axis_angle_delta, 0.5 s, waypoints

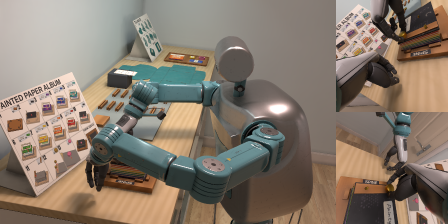R 543 96 88, 0 0 -100, 80 59 0, 6, tips 5 32 124, 23 61 125, 7 45 70. L 614 197 48, 0 0 -100, -36 93 -1, 10, tips 15 -34 125, 21 -59 125, 4 -59 125. Base. Camera 641 1315 717, -18 -92 -35, -98 16 9

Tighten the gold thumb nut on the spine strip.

right position: 0.0 0.0 0.0; rotation: -0.42 -0.26 -0.87 0.1; gripper: 0.9; thumb: -0.4 -0.1 0.0; index: 0.6 0.1 0.0; middle: 0.0 0.0 -0.1
left gripper: 1.0; thumb: 0.0 0.1 0.0; index: 0.0 0.0 0.0; middle: 0.0 0.0 0.0
base: 0.0 0.0 0.0
